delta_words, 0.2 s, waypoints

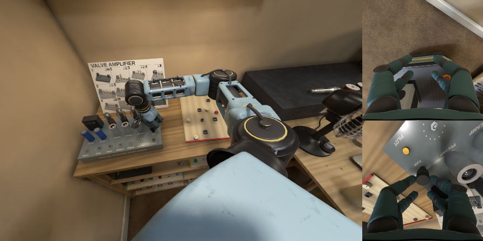R -137 473 379, 9 98 19, -89 -1 45, 24, tips 19 -19 131, 19 21 132, -19 18 131, -19 -18 131. L -214 980 -309, 7 99 -7, -60 10 79, 40, tips 19 28 131, 19 -28 131, -19 -28 131, -19 27 131. Base. Head -47 50. Camera 1398, 0 77 64, 100 0 0

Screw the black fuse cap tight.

R right 3 down 1 near 3 cw 12 close 17t500512495i500479491m500483492r500517492 L right 0 close 1t500500500i500500500m500499500r500501500 B500500500
